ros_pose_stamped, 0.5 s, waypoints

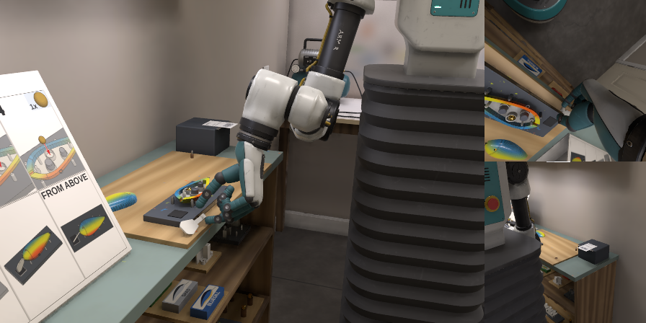R 418 -398 32, 22 -79 -58, 16 61 -77, 7, tips 16 31 125, 15 62 126, 7 44 74, -10 40 66, -21 39 59. Base. Camera 1162 -167 352, -93 -22 -28, -24 97 3
pose: {position: {x: 0.4176, y: -0.3976, z: 0.0324}, orientation: {x: 0.025, y: 0.887, z: -0.440, w: 0.135}}
gripper: {position: 0.0074}
thumb: {thumb_x: 0.0155, thumb_y: 0.0307, thumb_z: 0.1247}
index: {index_x: 0.0151, index_y: 0.0623, index_z: 0.1264}
middle: {middle_x: 0.0067, middle_y: 0.0438, middle_z: 0.0739}
ring: {ring_x: -0.0098, ring_y: 0.0401, ring_z: 0.0659}
little: {little_x: -0.0210, little_y: 0.0388, little_z: 0.0595}
base: {forward: 0.0000, left: 0.0000, turn_left: 0.000}

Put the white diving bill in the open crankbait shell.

pose: {position: {x: 0.4260, y: -0.4023, z: 0.0763}, orientation: {x: 0.029, y: 0.939, z: -0.305, w: 0.158}}
gripper: {position: 0.0097}
thumb: {thumb_x: 0.0154, thumb_y: 0.0308, thumb_z: 0.1248}
index: {index_x: 0.0148, index_y: 0.0652, index_z: 0.1260}
middle: {middle_x: 0.0066, middle_y: 0.0437, middle_z: 0.0740}
ring: {ring_x: -0.0099, ring_y: 0.0400, ring_z: 0.0659}
little: {little_x: -0.0208, little_y: 0.0392, little_z: 0.0590}
base: {forward: -0.0001, left: 0.0000, turn_left: 0.000}
